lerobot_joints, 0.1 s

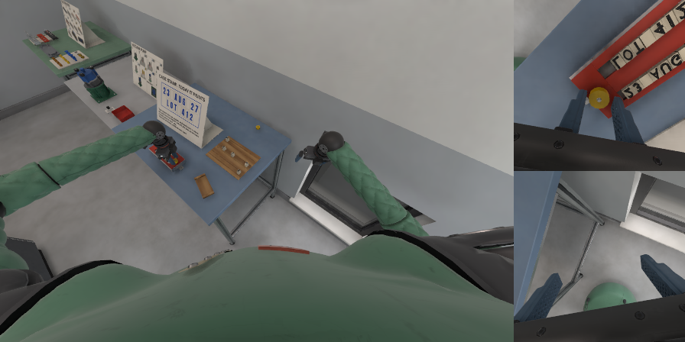R joints 0 39 -14 126 35 -93 44, 584 -309 107, 28 8 -96, -18 -98 -13, 110. L joints 48 58 -72 101 65 -76 -56, 701 377 55, 0 0 -100, 99 -16 0, 35. Torso joints 913. Base. Camera 130 -6 798, 52 -5 -85, -10 -99 0
{"right_j1.pos": -0.3, "right_j2.pos": 38.7, "right_j3.pos": -14.5, "right_j4.pos": 125.7, "right_j5.pos": 34.6, "right_j6.pos": -92.5, "right_j7.pos": 43.9, "right_grip.pos": 100, "left_j1.pos": 48.1, "left_j2.pos": 57.5, "left_j3.pos": -71.8, "left_j4.pos": 101.0, "left_j5.pos": 64.8, "left_j6.pos": -76.4, "left_j7.pos": -56.1, "left_grip.pos": 32, "t1.pos": 913.3, "forward.pos": 0.0, "left.pos": 0.0, "turn_left.pos": 0.0}

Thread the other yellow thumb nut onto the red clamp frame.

{"right_j1.pos": -0.3, "right_j2.pos": 38.7, "right_j3.pos": -14.5, "right_j4.pos": 125.7, "right_j5.pos": 34.6, "right_j6.pos": -92.5, "right_j7.pos": 43.9, "right_grip.pos": 100, "left_j1.pos": 49.3, "left_j2.pos": 55.9, "left_j3.pos": -71.2, "left_j4.pos": 101.9, "left_j5.pos": 64.9, "left_j6.pos": -78.9, "left_j7.pos": -52.9, "left_grip.pos": 38, "t1.pos": 913.2, "forward.pos": 0.1, "left.pos": 0.0, "turn_left.pos": 0.0}
